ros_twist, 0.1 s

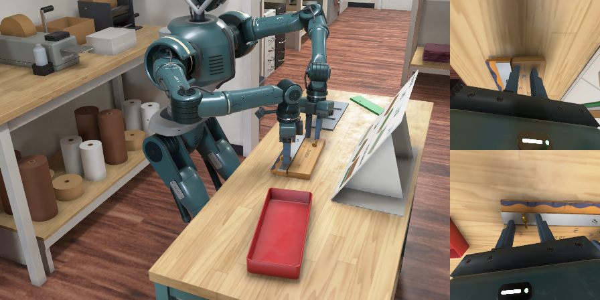R 468 -219 46, 0 0 -100, -41 91 0, 42. L 480 -32 38, 3 -21 -98, 99 -10 5, 22. Base. Camera 991 -1452 760, -46 76 -46, 86 50 -3

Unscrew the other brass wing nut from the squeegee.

right_twist: {linear: {x: 0.000, y: 0.000, z: 0.000}, angular: {x: 0.00, y: 0.00, z: 0.00}}
right_gripper: {position: 0.042}
left_twist: {linear: {x: 0.000, y: 0.000, z: 0.000}, angular: {x: 0.00, y: 0.00, z: 0.00}}
left_gripper: {position: 0.022}
cmd_vel: {linear: {x: 0.000, y: 0.000}, angular: {z: 0.00}}
